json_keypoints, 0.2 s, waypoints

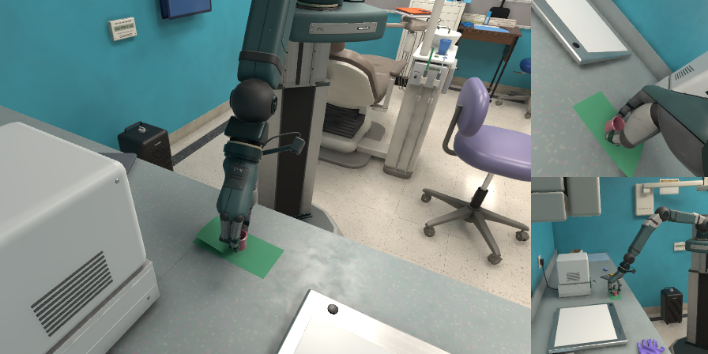R 638 -364 20, -1 0 -100, 84 -55 0, 12, tips 16 27 125, 16 65 126, 6 43 74. Camera 1051 -454 450, -78 25 -58, 28 96 4
{"arm": {"points": [638.4, -364.0, 140.4, 624.3, -355.1, 20.5, 651.2, -372.7, 20.3], "thumb": [15.6, 27.0, 124.6], "index": [15.6, 65.0, 125.9], "middle": [6.0, 43.4, 74.1]}}

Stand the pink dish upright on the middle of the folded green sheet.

{"arm": {"points": [638.5, -363.8, 140.3, 629.4, -358.4, 20.4, 646.1, -369.4, 20.3], "thumb": [15.6, 32.2, 122.7], "index": [15.5, 58.6, 124.0], "middle": [6.5, 43.7, 73.8]}}
